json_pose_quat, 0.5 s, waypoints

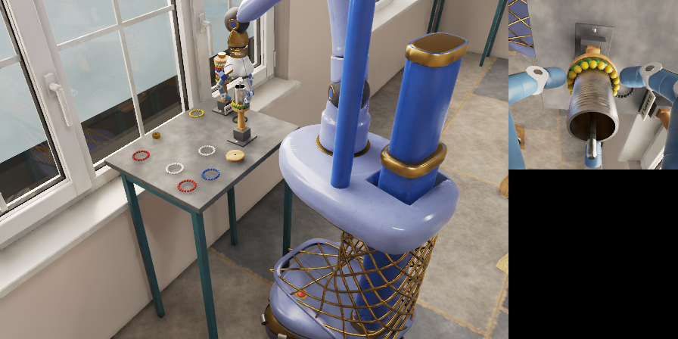R 391 126 955, 0 0 -100, 98 -18 0, 58, tips 0 -37 139, 32 18 139, -32 18 139. Base. Camera -609 891 1609, 62 -51 -60, -64 -76 -2
{"arm": {"position": [0.391, 0.126, 0.955], "rotation": [0.001, 0.769, 0.639, 0.000], "gripper": 0.058, "thumb": [0.000, -0.037, 0.139], "index": [0.032, 0.018, 0.139], "middle": [-0.032, 0.018, 0.139]}, "base": [0.000, 0.000, 0.000]}

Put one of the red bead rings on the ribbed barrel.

{"arm": {"position": [0.389, 0.131, 1.018], "rotation": [-0.001, 0.771, 0.637, 0.000], "gripper": 0.059, "middle": [-0.032, 0.019, 0.139]}}
